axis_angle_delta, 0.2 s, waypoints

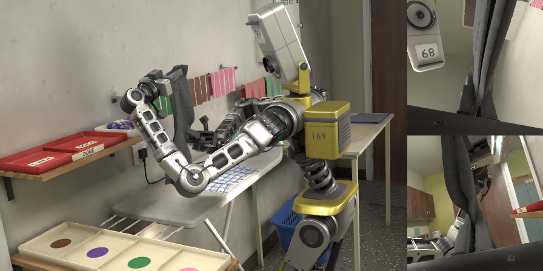R 328 263 1167, -5 86 50, 100 6 0, 4. L 319 287 1366, -12 -96 26, 99 -10 9, 4. Base. Camera -568 1483 1513, 55 -80 -24, -84 -54 -10

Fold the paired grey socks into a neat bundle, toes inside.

right position: -1.0 -0.3 0.4; rotation: -0.01 1.00 0.01 10.6; gripper: 0.0
left position: 0.8 -0.4 -1.3; rotation: -0.99 -0.13 0.02 0.3; gripper: 0.0
base: 0.0 0.0 0.0
